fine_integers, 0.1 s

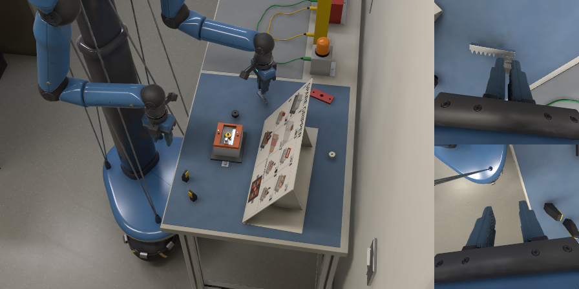R 253 -115 114, 0 0 -100, 94 34 0, 38. L 343 311 53, 0 0 -100, -93 36 0, 11. Base. Camera 1196 -787 1682, -41 40 -82, 75 65 -6
25297,-11483,11378,17975,25737,-36,3847,34299,31070,5316,-17792,25850,34,1144,0,0,0

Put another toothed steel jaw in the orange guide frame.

25274,-11516,11381,17974,25737,-26,3847,34854,26898,8173,-16158,26891,24,43,-2,-1,0
